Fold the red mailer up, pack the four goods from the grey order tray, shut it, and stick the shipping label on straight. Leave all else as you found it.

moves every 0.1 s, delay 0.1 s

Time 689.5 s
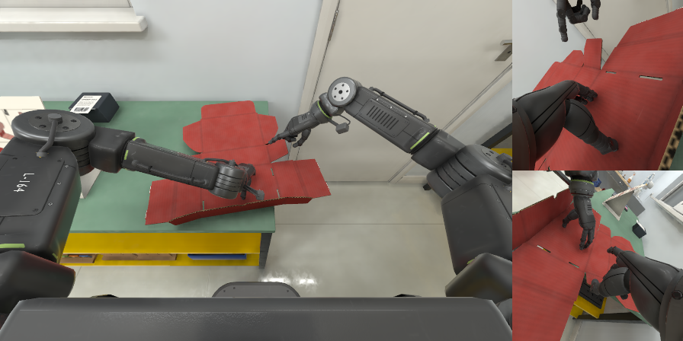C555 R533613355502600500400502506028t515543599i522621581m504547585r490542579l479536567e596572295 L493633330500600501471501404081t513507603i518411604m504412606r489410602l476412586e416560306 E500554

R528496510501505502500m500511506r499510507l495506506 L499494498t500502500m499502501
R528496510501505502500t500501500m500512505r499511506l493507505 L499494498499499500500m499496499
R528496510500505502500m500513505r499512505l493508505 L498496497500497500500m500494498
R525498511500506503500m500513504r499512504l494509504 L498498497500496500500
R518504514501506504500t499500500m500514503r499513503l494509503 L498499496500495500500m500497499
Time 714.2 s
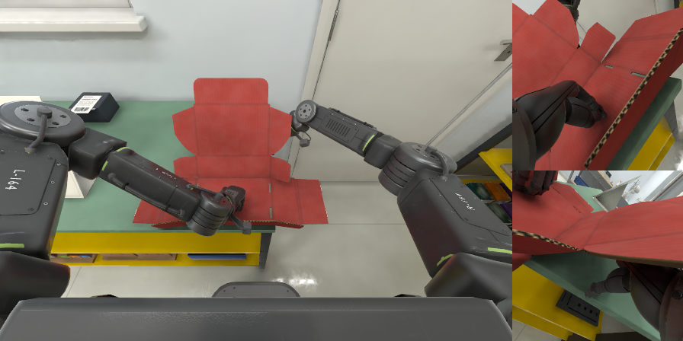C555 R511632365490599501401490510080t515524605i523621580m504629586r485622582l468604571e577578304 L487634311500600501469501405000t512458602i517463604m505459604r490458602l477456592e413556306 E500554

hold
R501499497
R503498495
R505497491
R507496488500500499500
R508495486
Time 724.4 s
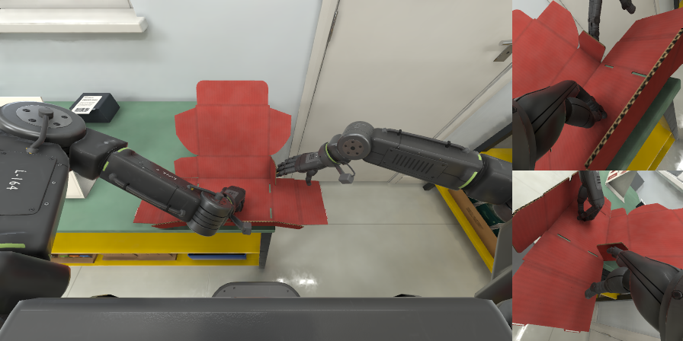C555 R536624327511599496406512531080t515524605i522620581m503628586r485622582l468604571e613567281 L487634311500600501469501405000t512458602i518463604m505460604r490458602l477456592e413557306 E500554

R478501484499511496500i500501500m501502496
R477503485498512496500i499500500m502504494
R477505488497513496500
R479505490498512496500m503504496
R483504493498509497500m503501500
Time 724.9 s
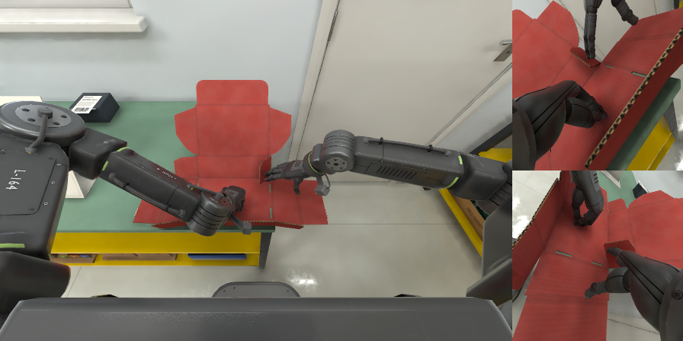C555 R526625321516598491414518547080t515524605i523620582m504631582r485622582l468604571e609568286 L487634311500600501469501405000t512458602i518463604m505459604r490458602l477456592e413556306 E500554

R489503495499505498500m502497504
Rm500494508
Rm498492509
Rm495493507
Rm494499500
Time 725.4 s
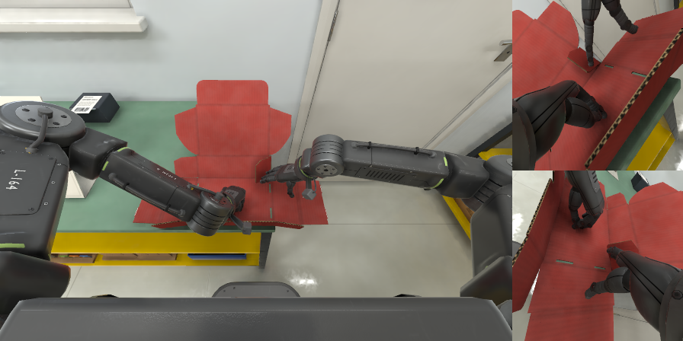C555 R523626319517598489417521552080t515524605i523620582m505625590r485622582l468604571e605570289 L487634311500600501469501405000t512458602i518463604m505459604r490458602l477456592e414556306 E500554

Rm495505493
hold
Rm502509489
Rm506510487
Rm510507492
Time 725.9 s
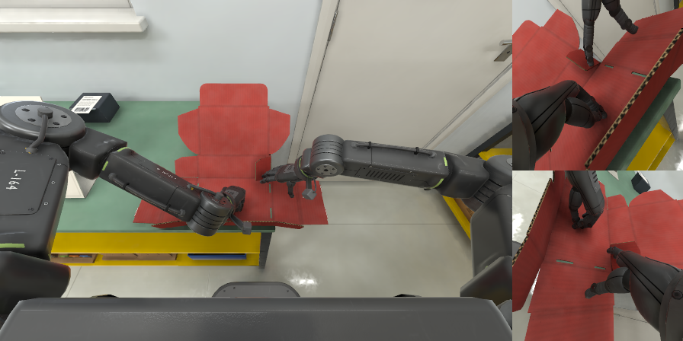C555 R523626319517598489417521552080t515524605i523620582m500630583r485622582l468604571e605570289 L487634311500600501469501405000t512458602i518463604m505459604r490458602l477456592e413556306 E500554

Rm511501499
Rm508495507
Rm502490513
Rm493488514
Rm487492509
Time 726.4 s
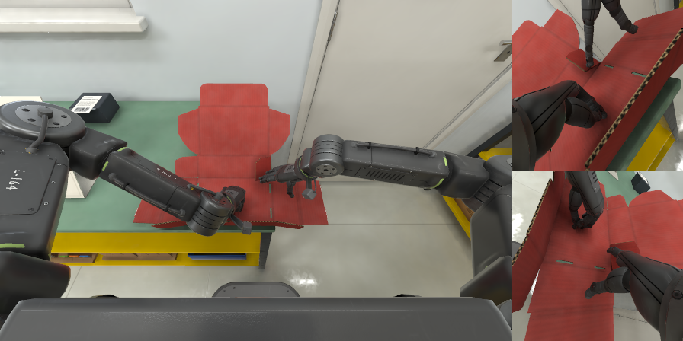C555 R523626320517598489417521552080t515524605i523620582m511628586r485622582l468604571e605570289 L487634311500600501469501405000t512458602i518463604m505459604r490458602l477456592e414556306 E500554

Rm487499500
Rm487504493
Rm492504493
Rm500507491
Rm510511487
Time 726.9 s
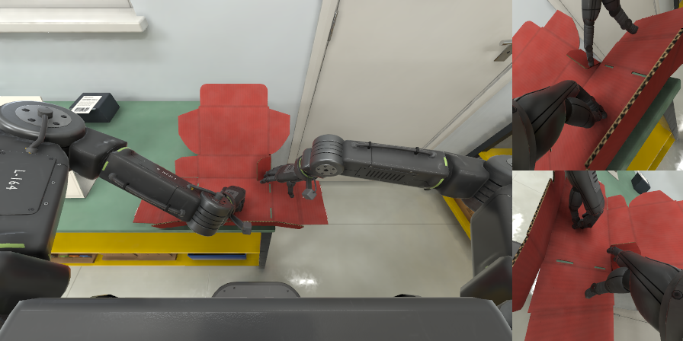C555 R523626319517598489417521552080t515525605i523620582m494625588r484622581l468604571e605570289 L487634311500600501469501405000t512458602i518463604m505459604r490458602l477456592e413556306 E500554

Rm513509491
Rm513503497
Rm513496505
R501500500m508492509
R505499501500498500500m501493509
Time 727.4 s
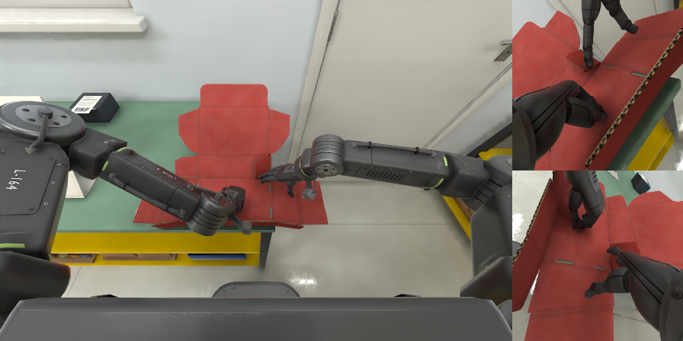C555 R523626320517598489417521552080t515524605i523620582m512632582r485622581l468604571e605570289 L487634311500600501469501405000t512458602i518463604m505459604r490458602l477456592e413556306 E500554

R512499502500496500500m490491511
R521498505501493501500m487492508
R528498507501491501500m487496504
R531499511501490502500m487504494
R532501512500489501500m498507492
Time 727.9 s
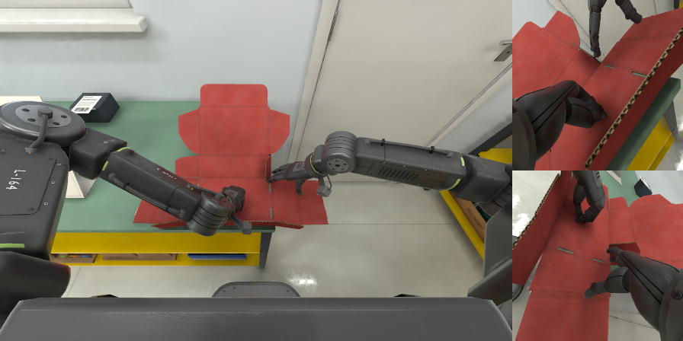C555 R531625321517598491413519545080t515524605i523620582m499621593r485622581l468604571e609568285 L487634311500600501469501405000t512458602i518463604m505459604r490458602l477456592e413556306 E500554

R531501511500488501500m505506494
R530501505500487501500m508504497
R529499495500486501500
R529497486500485500500
R528495479500484500500m501500500
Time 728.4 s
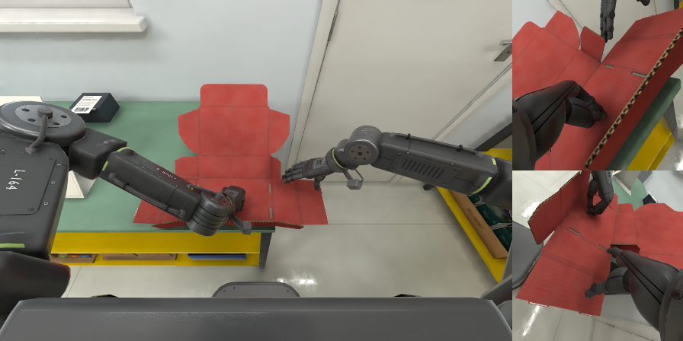C555 R544625323516598495406517528080t515524605i523620582m503629586r485622581l468604571e615565277 L487634311500600501469501405000t512458602i518463604m505460604r490458602l477456592e413556306 E500554

R526494477500483500500m501501499
R524494476500482500500m500501499
R523495475500482499500
R519496473499481499500
R516497470499480499500
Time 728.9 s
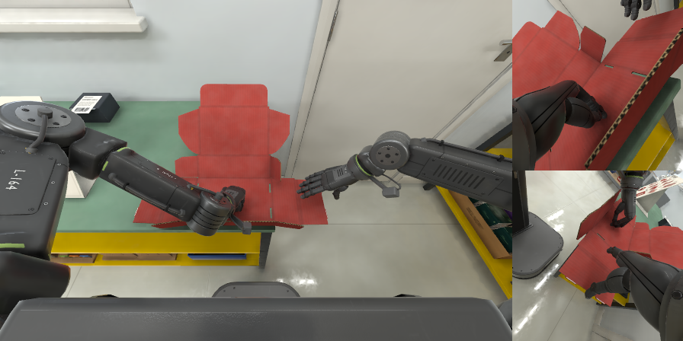C555 R555623314517599500402517503080t515524605i523620582m503630585r485622581l468604571e622562267 L487634311500600501469501405000t512458602i518463604m505459604r490458602l477456592e413556306 E500554

R512498468499480500500
R509498466499481500500
R504499464499483500500
R499500463499485499500
R495501464500486499500
